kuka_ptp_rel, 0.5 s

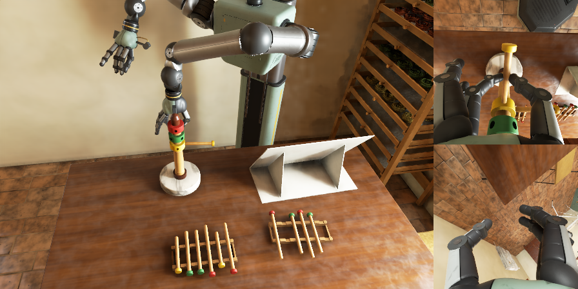R joints 146 57 -124 124 -73 5 135, 537 -296 403, 50 0 -87, 82 31 47, 48, tips 0 -34 145, 23 32 146, 0 31 147, -23 102 129. L joints 112 0 -115 88 -66 24 129, 515 -45 220, -1 0 -100, -66 75 1, 7, tips 0 14 144, 23 -78 145, 0 -10 146, -23 -78 145. Torso joints 732. Base. Camera 1223 644 1036, -60 -42 -68, -59 81 2

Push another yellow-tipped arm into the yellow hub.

R: GRIP(47.7)
L: PTP_REL {A1 -0.06, A2 0.69, A3 -0.53, A4 -0.55, A5 0.03, A6 0.18, A7 -1.29}
L: GRIP(0.0)
